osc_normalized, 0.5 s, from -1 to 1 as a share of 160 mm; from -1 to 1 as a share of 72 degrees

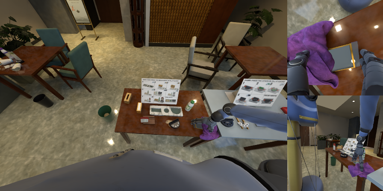R 492 -548 787, 2 3 -100, 43 90 4, 152, tips 0 -90 177, 15 88 179, -15 91 178. Base. Camera 127 -3 1742, 60 5 -80, 8 -100 0

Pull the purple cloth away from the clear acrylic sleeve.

[-0.002, -0.011, 0.041, 0.025, -0.017, -0.001, -0.73, 0.000, -0.015, -0.007, 0.000, 0.010, -0.003, 0.000, 0.009, -0.007, 0.000, 0.001, 0.001]
